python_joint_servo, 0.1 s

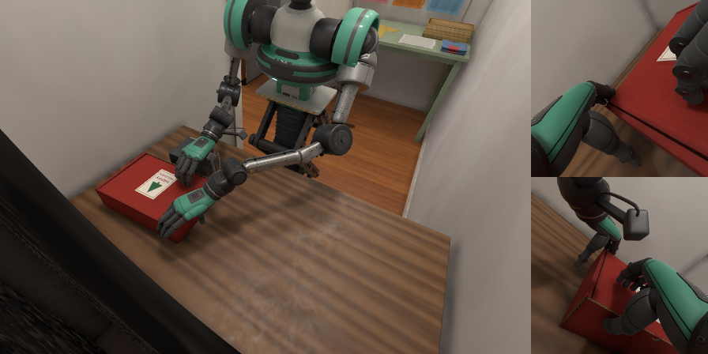R joints 8 13 -30 113 -20 -55 36, 516 -67 89, 44 3 -90, 89 7 44, 64, tips 14 5 124, 21 84 125, 4 84 125, -12 85 122, -27 87 109. L joints 43 10 -41 69 27 -39 5, 651 2 62, 28 -15 -95, -83 46 -32, 96, tips 15 12 123, 20 -106 124, 4 -106 126, -13 -107 122, -28 -104 102. Torso joints 300. Base. Camera 912 417 694, -62 -36 -70, -53 85 4
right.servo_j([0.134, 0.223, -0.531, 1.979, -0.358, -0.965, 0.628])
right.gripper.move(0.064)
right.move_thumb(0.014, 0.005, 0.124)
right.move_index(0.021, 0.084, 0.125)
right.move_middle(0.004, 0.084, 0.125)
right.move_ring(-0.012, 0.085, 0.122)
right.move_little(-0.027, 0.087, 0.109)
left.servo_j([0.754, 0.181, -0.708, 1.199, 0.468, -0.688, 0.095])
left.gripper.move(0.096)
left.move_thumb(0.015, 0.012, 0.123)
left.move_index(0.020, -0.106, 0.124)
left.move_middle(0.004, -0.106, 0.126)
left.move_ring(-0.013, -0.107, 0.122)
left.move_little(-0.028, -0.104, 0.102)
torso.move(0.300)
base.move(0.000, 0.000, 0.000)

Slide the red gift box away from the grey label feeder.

right.servo_j([0.179, 0.223, -0.554, 1.930, -0.383, -0.955, 0.685])
right.gripper.move(0.049)
right.move_thumb(0.018, 0.030, 0.123)
left.servo_j([0.788, 0.173, -0.726, 1.136, 0.537, -0.665, 0.028])
left.gripper.move(0.088)
left.move_index(0.024, -0.091, 0.128)
